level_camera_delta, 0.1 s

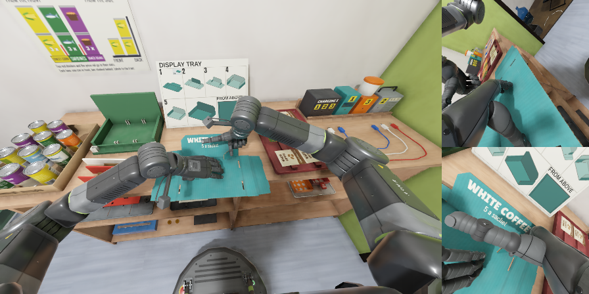R 51 445 366, 3 96 -29, -6 29 96, 27, tips 123 5 34, 21 49 123, 6 44 74, -10 40 66, -21 39 60. L -68 487 285, -3 95 32, -99 1 -12, 96, tips 11 19 120, 22 -119 118, 2 -123 123, -14 -118 118, -31 -112 97. Base. Head -5 44. Camera 496, 0 74 67, 100 -1 0

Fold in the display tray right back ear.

R495504504501500501499t500499499i501500500m500500500r500500499l501500499 L496512501498500502500t503495502i500503501m502506503r500500500l500500500 B500500500
